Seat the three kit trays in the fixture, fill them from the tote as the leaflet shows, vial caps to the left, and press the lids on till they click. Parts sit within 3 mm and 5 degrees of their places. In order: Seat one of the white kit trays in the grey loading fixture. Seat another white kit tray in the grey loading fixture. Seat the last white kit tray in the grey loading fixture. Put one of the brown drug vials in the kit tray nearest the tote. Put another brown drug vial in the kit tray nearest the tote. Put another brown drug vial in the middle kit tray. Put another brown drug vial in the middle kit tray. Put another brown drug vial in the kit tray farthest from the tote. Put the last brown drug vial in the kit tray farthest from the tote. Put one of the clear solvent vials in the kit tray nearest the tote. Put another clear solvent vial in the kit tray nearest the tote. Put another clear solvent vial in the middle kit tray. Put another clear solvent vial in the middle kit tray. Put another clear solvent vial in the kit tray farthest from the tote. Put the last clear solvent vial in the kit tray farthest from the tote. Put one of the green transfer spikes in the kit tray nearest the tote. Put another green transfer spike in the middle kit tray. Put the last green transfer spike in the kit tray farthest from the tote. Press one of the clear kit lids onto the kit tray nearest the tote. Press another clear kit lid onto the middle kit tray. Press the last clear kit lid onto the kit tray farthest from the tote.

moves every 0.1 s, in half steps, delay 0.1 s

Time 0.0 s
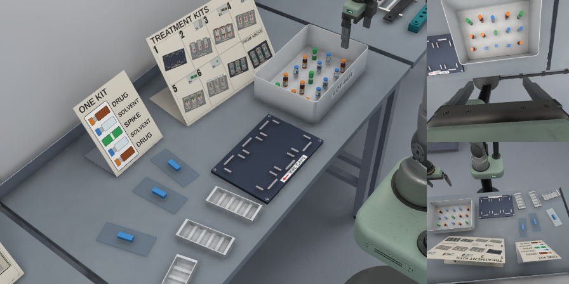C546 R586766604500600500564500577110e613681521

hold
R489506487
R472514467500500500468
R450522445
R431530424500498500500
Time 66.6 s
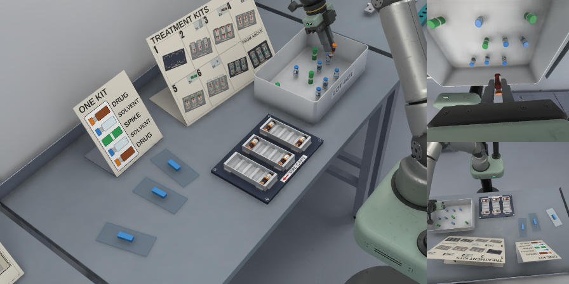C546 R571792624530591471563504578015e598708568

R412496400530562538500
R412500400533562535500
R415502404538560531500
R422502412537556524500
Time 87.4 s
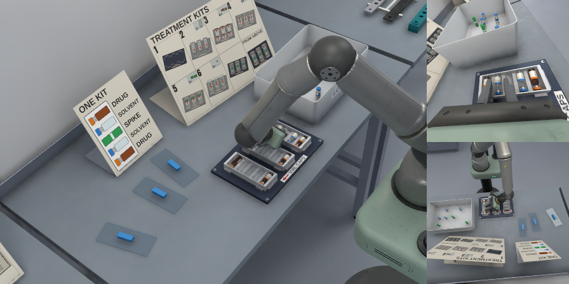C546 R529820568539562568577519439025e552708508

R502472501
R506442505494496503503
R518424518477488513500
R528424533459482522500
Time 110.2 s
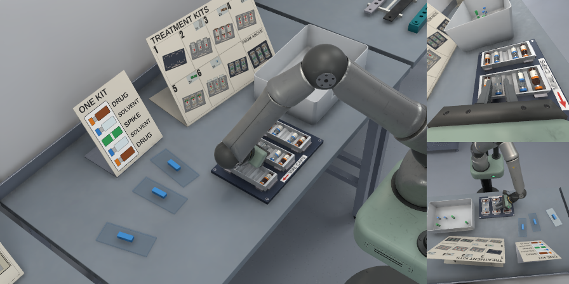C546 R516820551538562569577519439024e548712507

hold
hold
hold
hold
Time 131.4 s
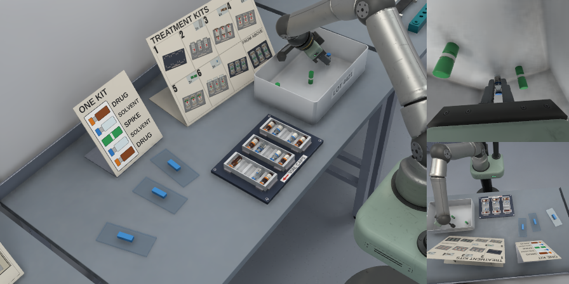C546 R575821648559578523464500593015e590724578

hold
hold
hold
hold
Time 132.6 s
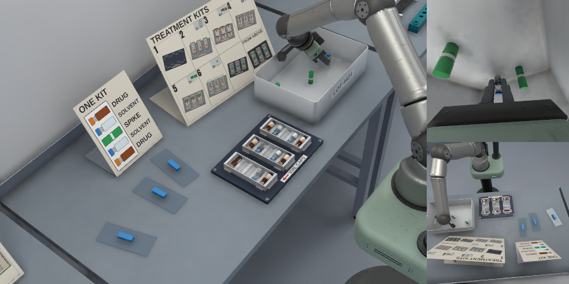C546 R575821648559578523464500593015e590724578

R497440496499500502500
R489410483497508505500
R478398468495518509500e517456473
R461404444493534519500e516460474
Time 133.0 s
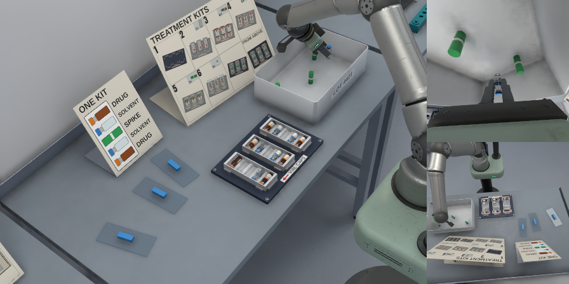C546 R574810646558579521466500594015e592718575

R448422421491548527500e513466475
R440448412491560534500
R436470406495568540500
R437486404500572543500
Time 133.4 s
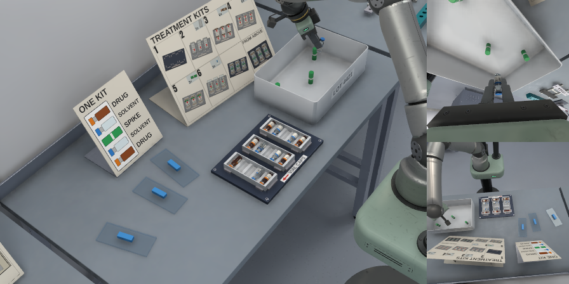C546 R564793631545589500498501600015e595710569

R435496403505574543500
R435500403509574543500
R435502403515574541500
R436502402523574539500
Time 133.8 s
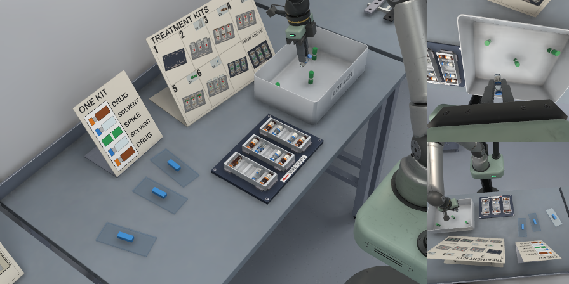C546 R550791610510599488549505587015e602698557

R440502403527574534500
R445502411526568527500
R451502421526560520500
R457502430526552516500
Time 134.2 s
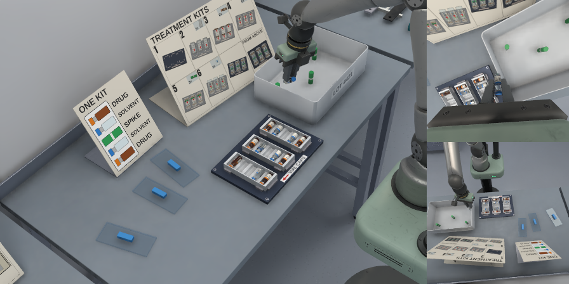C546 R537791589484598510586509550015e604686534

R462500435523546512500
R464500443522542509500
R465502446521542507500
R464504443522544505500
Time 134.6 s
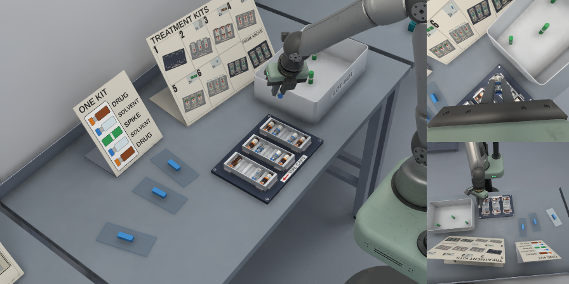C546 R528792575482592534597512519015e601682520

R463504440525546504500
R460502439528548503500
R453506430531554500500e408532500
R442516416536566496500e365558495
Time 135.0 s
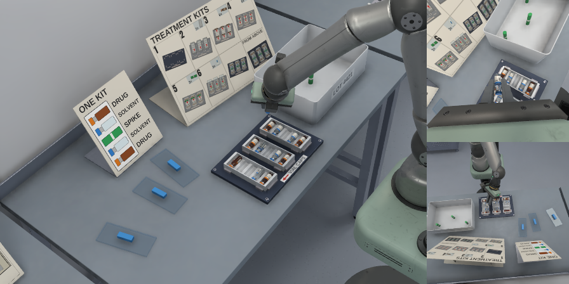C546 R520792562495584554598514488015e591685516

R437530404536568492500e341584481
R439550401531558489500
R450564418522544491500
R467574447513528496500
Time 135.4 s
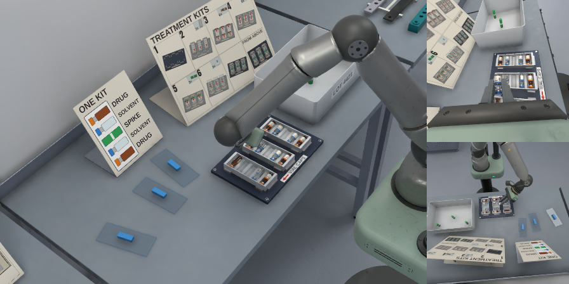C546 R507798542528567568584518449015e559701512

R482570470505514498500
R493556487501504498500
R497536496
R500516500
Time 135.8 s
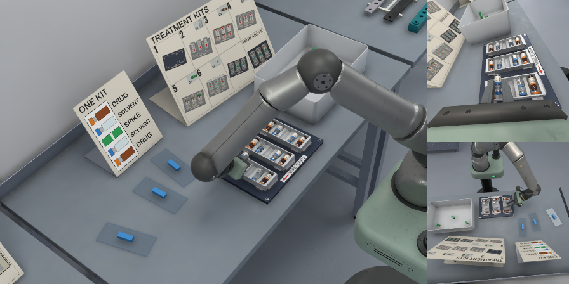C546 R502813533539562568577519439015e545716507

hold
hold
hold
R500506500
R500512500
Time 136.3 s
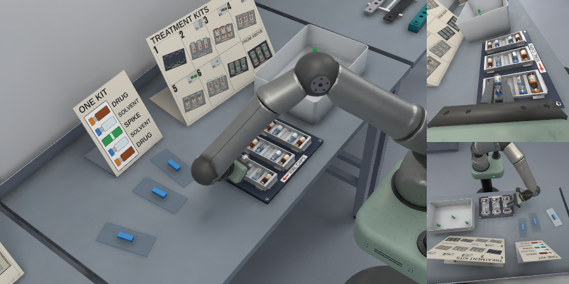C546 R502815533539562568577519439015e544717507

R500518500
R500520500
R500518500
R500512500500500500510
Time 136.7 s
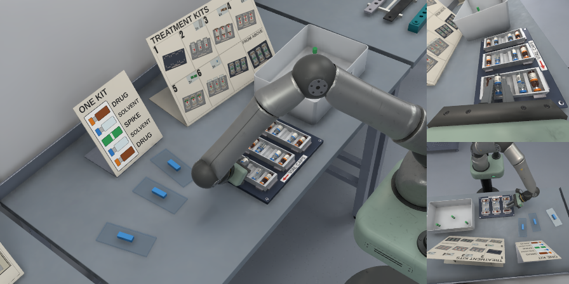C546 R502818533539562568577519439015e542719507

R501506498
hold
hold
hold
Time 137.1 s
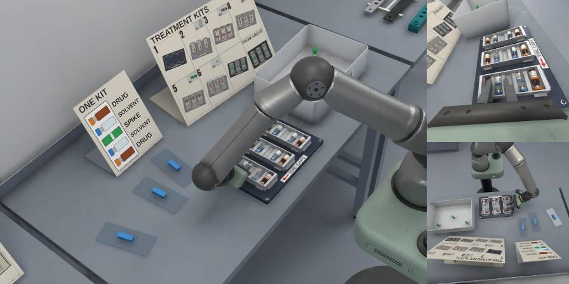C546 R502820533539562568577519439025e542720507

hold
R504476509e511484513
R512452520497500501503
R531444550492498507500
R548450577483496511500
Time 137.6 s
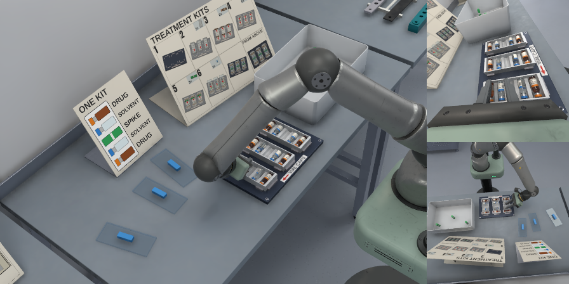C546 R504814536538563567577519439028e545716509

R560458597471496517500
R564468603461494523500
R566474604454492528500
R568478603450492531500
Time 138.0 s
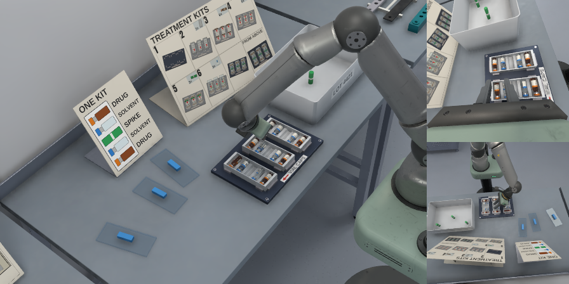C546 R517805558525582551577515438028e565698520

R565480601450492531500
R563482600453492530500e589476542
R563482600454494528500e565490540
R561482599453494530500e548504552
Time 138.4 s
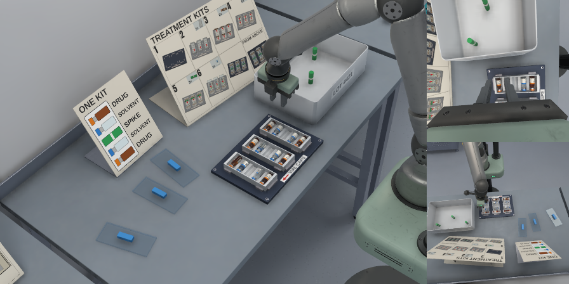C546 R531801580502598518578510438028e590688531

R560484601452496531500
R564486603450496531500
R564492603450496531500
R564498603450496531500
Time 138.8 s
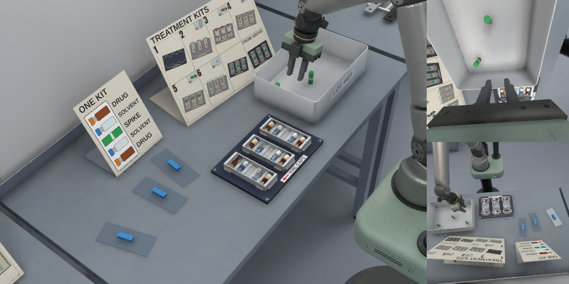C546 R545797603480596482578505437028e600692547

R562516598456496529500
R558536589463498524500
R542552567475500514500
R527564543487500507500
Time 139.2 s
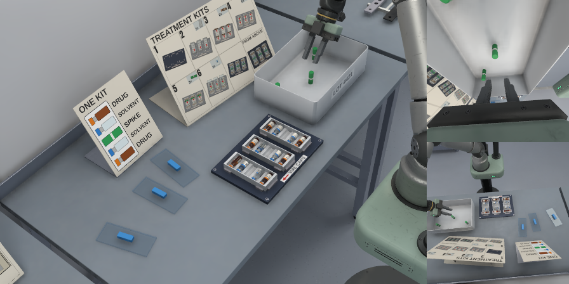C546 R558802624462581454578501437028e610711573

R512558520494498503500e512552538
R505546507
R501526503
R500510500
